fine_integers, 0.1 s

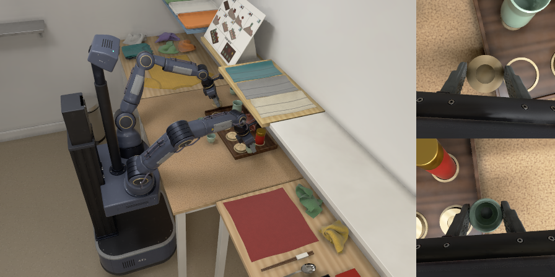R 621 -226 876, 44 -1 -90, 0 -100 1, 48. L 610 210 864, 42 -11 -90, -27 -96 0, 59. Base. Camera -40 -1308 1993, 28 70 -65, 94 -34 3
62139,-22650,87637,30547,31,7072,4770,61020,21013,86417,29791,-4098,6861,5859,0,0,0

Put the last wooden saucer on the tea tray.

61397,-19969,87860,30560,24,7069,4527,59786,17048,86139,29447,-4944,6818,5373,1,-1,0
